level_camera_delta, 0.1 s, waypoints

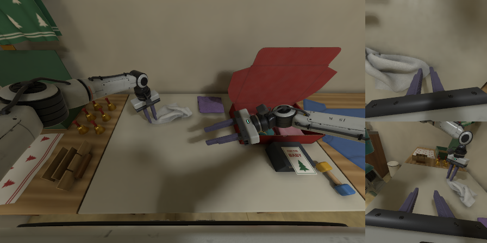R 105 418 275, -88 47 1, 1 0 100, 51. L -174 528 462, 3 100 3, -79 4 -61, 24. Base. Head 0 50. Camera 551, 0 77 64, 100 0 0

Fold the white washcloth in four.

R500501500500500500500 L500506502 E500500
